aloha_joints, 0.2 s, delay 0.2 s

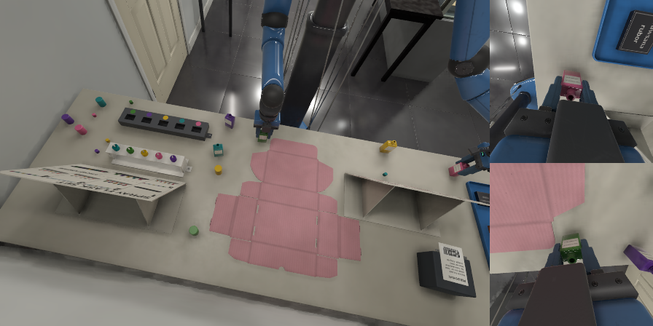R joints -8 -11 98 0 -87 2, 360 -176 50, 0 0 -100, 11 -99 0, 37. L joints 59 29 47 0 -76 29, 341 646 50, 0 0 -100, 100 -4 0, 38. Torso joints 845. Base. Camera 892 -200 827, -44 -3 -90, -19 98 6
[1.026, 0.499, 0.821, 0.000, -1.323, 0.502, 0.40, -0.140, -0.188, 1.709, -0.001, -1.526, 0.031, 0.40, 0.845, 0.000, 0.000, 0.000]

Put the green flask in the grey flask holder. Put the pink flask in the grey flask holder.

[1.027, 0.476, 0.909, 0.001, -1.387, 0.501, 0.30, -0.139, -0.194, 1.758, 0.000, -1.569, 0.031, 0.30, 0.845, 0.000, 0.000, 0.000]
